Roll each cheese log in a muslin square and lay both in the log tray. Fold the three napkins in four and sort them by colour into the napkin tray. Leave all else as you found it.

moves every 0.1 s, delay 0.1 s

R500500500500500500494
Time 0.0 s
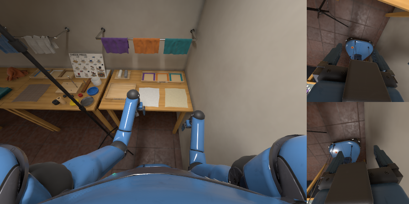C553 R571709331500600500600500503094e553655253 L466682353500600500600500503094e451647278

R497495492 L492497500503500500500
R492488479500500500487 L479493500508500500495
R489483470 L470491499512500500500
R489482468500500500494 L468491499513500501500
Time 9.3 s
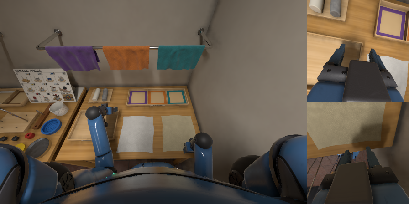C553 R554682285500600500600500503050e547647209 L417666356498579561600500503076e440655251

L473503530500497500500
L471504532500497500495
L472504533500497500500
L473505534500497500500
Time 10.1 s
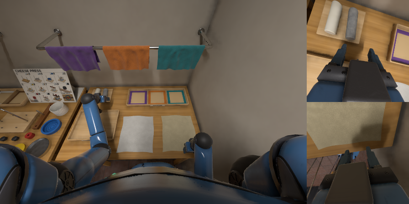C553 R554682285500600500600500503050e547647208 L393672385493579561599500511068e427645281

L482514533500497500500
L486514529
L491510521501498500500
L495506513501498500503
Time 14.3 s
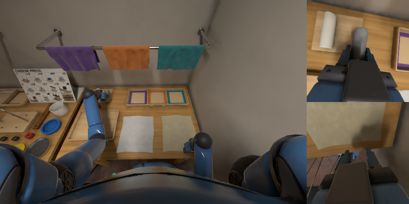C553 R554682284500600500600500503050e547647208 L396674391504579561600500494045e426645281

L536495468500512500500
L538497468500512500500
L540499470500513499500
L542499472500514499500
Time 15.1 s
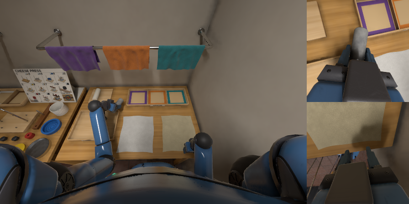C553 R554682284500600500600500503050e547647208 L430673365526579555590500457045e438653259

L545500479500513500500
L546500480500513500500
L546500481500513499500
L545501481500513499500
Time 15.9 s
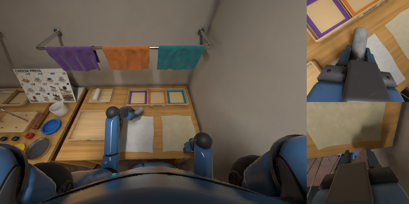C553 R554682284500600500600500503050e547647208 L468674349543579542570500428045e443655249

L545501483500512499500
L545502484500513499500
L545502484500513500500
L545501484500512500500
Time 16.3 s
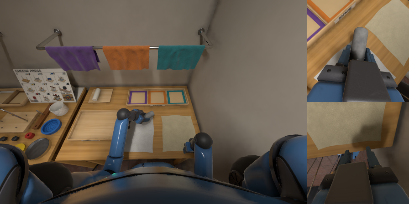C553 R554682284500600500600500503050e547647208 L490675340552579532553500415045e444655248

L546501484500513499500
L547502484500513499500
L546503484500513500500
L545503485500513500500
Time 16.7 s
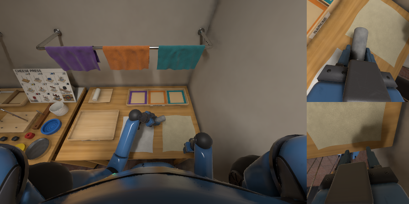C553 R554682284500600500600500503050e547647208 L510677333557579522536500407045e447655251

L545506485500513499500
L545509486500513499500
L543512486500513499500
L541512488500512499500
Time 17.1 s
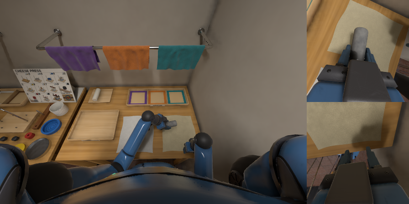C553 R554682284500600500600500503050e547647208 L530680327560579510517500401045e453653256

L536512489500510500500
L530510491500509500500
L520506494500506500500
L511502497500503499500
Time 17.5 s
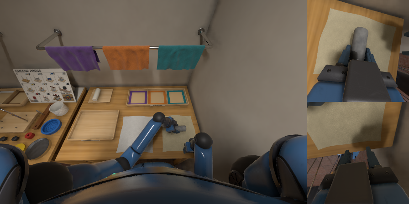C553 R554682284500600500600500503050e547647208 L544685322561579501502500400045e458652261

L505501499500502499500
L501500500500501500500
hold
L500499500
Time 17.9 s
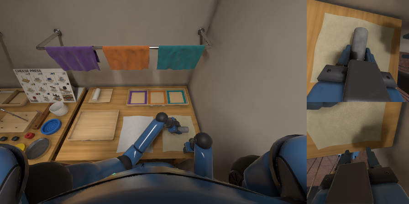C553 R554682284500600500600500503050e547647208 L546686321561579499500499400045e459652261

hold
L500502500
L499505500
L499508500
L500510500
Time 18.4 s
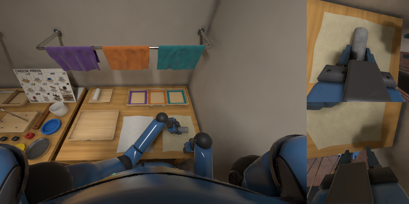C553 R554682284500600500600500503050e547647208 L546688321561579499499499400045e459652261

L500509500
L500507499500500500519
hold
hold
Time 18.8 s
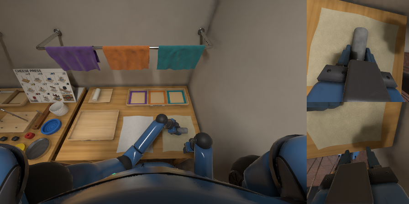C553 R554682284500600500600500503050e547647208 L546692321561579499500499400045e459652261

hold
L499500500
hold
hold
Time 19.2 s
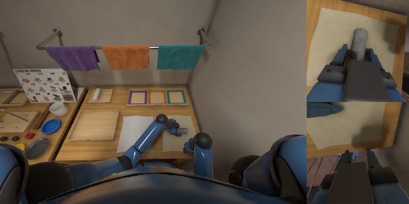C553 R554682284500600500600500503050e547647208 L546692321561579499500499400064e459652261

hold
L499496500
L498490500
L494481500
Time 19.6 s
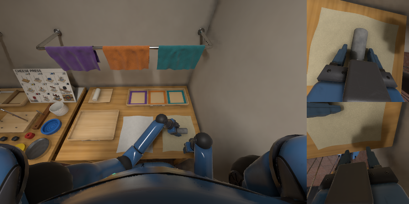C553 R554682284500600500600500503050e547647208 L546690321561579499500499400064e459652261

L489474500500499500500
L479472503500496500500
L469474506500493500500
L461480511500490500500
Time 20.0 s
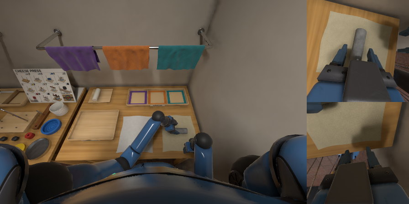C553 R554682284500600500600500503050e547647208 L537678323561579503505500400064e455653259

L458487515500489500500
L457491518500489500500
L456494520500489500500
L455496520500489500500
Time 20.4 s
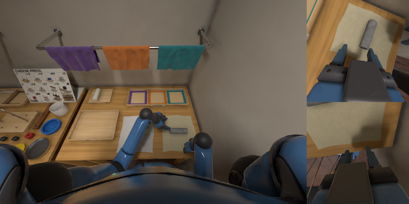C553 R554682284500600500600500503050e547647208 L518673330560579513522500402064e449654255

L455497519501489500500
L456498519501490500500
L456499520500490500500
L455499520500488500500
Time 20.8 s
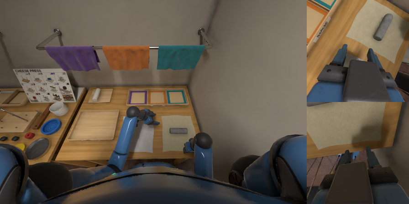C553 R554682285500600500600500503050e547647208 L499672339558578523537500407064e446654253

L454499518500488500500
L453500516500488500500
L453500515500489501500
L453500514501489501500
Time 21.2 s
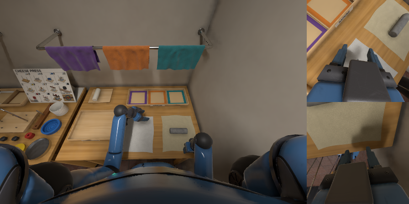C553 R554682284500600500600500503050e547647208 L478672346553578532552500415064e444655252

L453499513501488500500
L453500513500488500500
L453500513500489501504
L453500513500489501500
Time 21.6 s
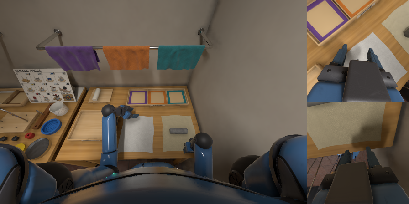C553 R554682284500600500600500503050e547647208 L457672351547578542566500425064e441654253

L453500514500489500500
L453499515500489500500
L452499514500489500497
L452499514500488500500
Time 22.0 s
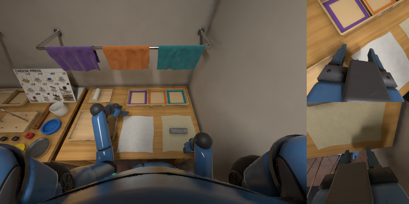C553 R554682284500600500600500503050e547647208 L437671357540578549578500437068e438654258

L453499515500488501500
L454499516501488501507
L453499516501488500500
L453499516500488500500
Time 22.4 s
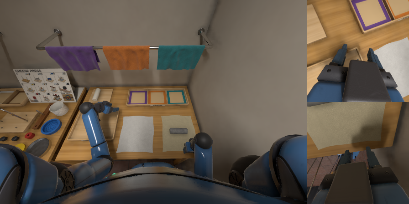C553 R554682284500600500600500503050e547647208 L416671364531577555588500452065e432652264

L454500518500488501500
L456500519500488500500
L456500520500488500500
L457500522501487501500
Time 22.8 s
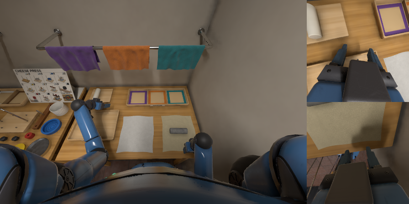C553 R554682284500600500600500503050e547647208 L396671373521578560595499468065e425648272

L458500525501487501500
L460503527500487500500
L462506530500487500500
L464509532500488500500
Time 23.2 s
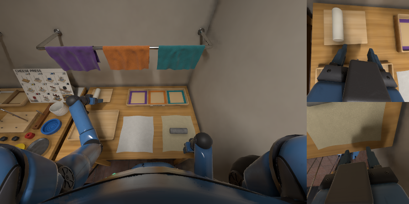C553 R554682284500600500600500503050e547647208 L378673385509577563599499487065e417642282

L467511532500489500504
L473511528501490501500
L479509524501492501500
L486506517500494500497
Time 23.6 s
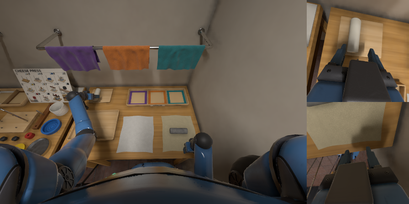C553 R554682284500600500600500503050e547647208 L366678397500577564600499501069e410632293

L493503511500496500500
L498507510
L499512512
L499516515
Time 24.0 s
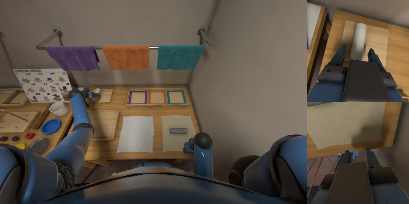C553 R554682285500600500600500503050e547647208 L363681402497577564600499505066e408627298

L500518516
L500517515
L500513511
L500506505
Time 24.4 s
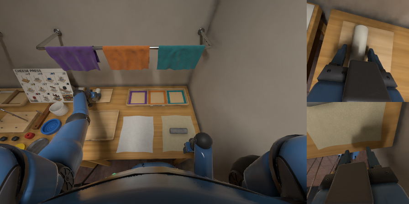C553 R554682284500600500600500503050e547647208 L363688408497577564600499505066e405618305

hold
hold
L500500500
hold
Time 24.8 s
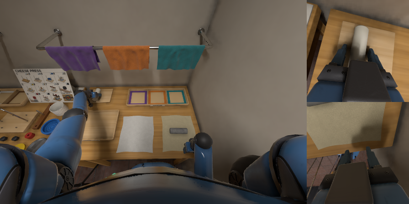C553 R554682284500600500600500503050e547647208 L363689409497577564600499505066e403613308

hold
L500500500500500500494
hold
hold
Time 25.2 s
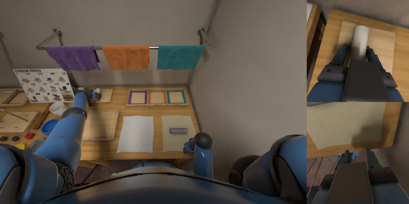C553 R554682284500600500600500503050e547647208 L363689409497577564600499505066e403611309

hold
L500499500500500500494
hold
L500500500500500500494
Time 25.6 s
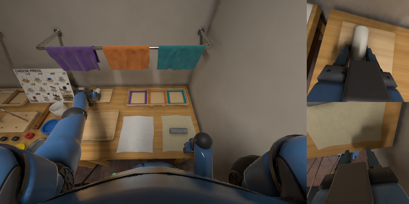C553 R554682284500600500600500503050e547647208 L363689409497577564600499505054e403612309

hold
L500500499500500500494
hold
hold
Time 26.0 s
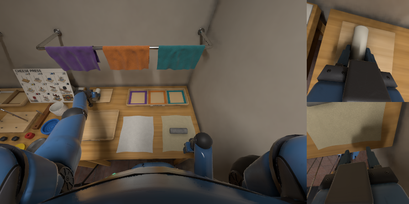C553 R554682284500600500600500503050e547647208 L363689409497577564600499505046e403612308

L500500500500500500494
hold
hold
L501496498
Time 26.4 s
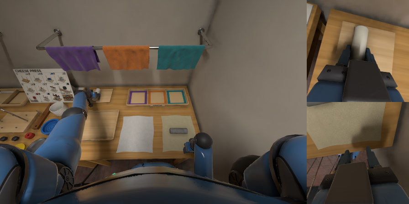C553 R554682284500600500600500503050e547647208 L363689409497577564600499505045e403611309

L502492495
L503484491
L505478486501501500500
L512480479500506500500
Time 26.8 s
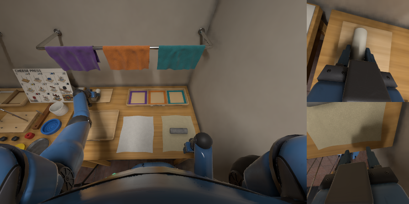C553 R555682284500600499600500503050e547647208 L364684406497577564600499505045e406621303

L518485474500512500500
L523489471500515500500
L528492470501517500500
L533493470501518500504
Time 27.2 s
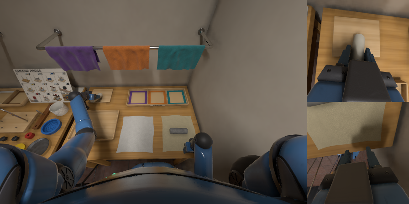C553 R554682284500600500600500503050e547647208 L374678393510577563599500484044e413636289

L536493469500517500500
L538494469500517499500
L539495470500517499500
L538496471500516499500
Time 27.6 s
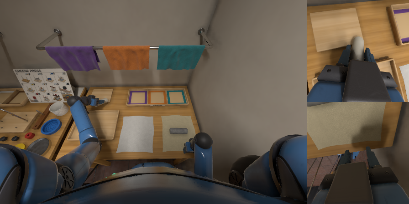C553 R554682284500600500600500503050e547647208 L390676379525577558592500460044e419644279

L538498471500517500500
L538499470500517500500
L538499470500517499500
L538499470500518499500
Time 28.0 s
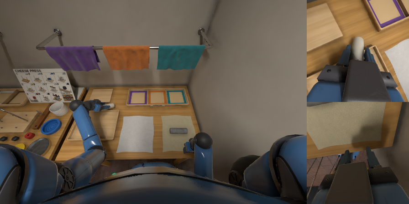C553 R554682284500600500600500503050e547647208 L406675366539577550579500439044e426649270

L537500471500518499500
L537502470500518499500
L537503470500518500500
L538503471500518500500
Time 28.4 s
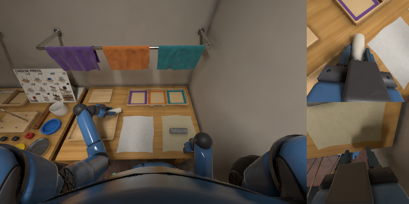C553 R554682284500600500600500503050e547647208 L423676353551577539561500421044e431652263

L537503471500518499500
L537503471500518499500
L537504471500518499500
L538505471500518500504
